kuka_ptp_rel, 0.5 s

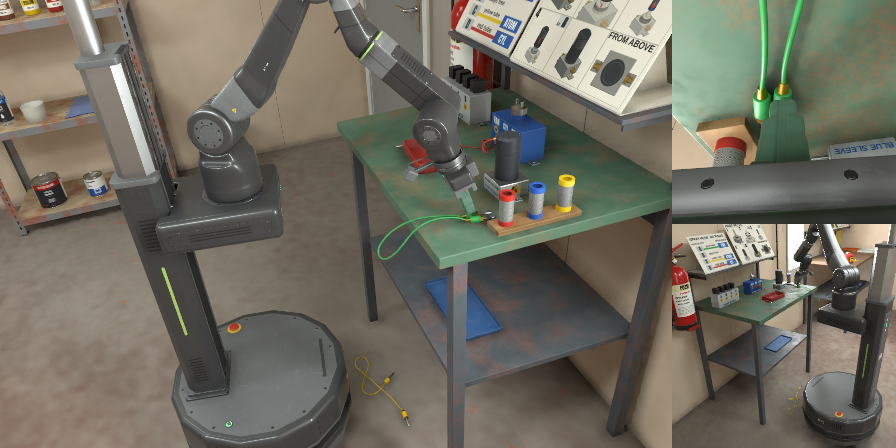R joints 22 50 83 16 31 -37, 594 -246 889, 34 2 -94, -4 100 0, 0. Torso joints 495. Base. Camera 249 -1279 1570, 4 84 -54, 99 -12 -11

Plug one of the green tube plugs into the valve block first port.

PTP_REL {A1 0.14, A2 -2.52, A3 5.18, A4 -1.18, A5 -3.58, A6 4.48}
GRIP(20.6)
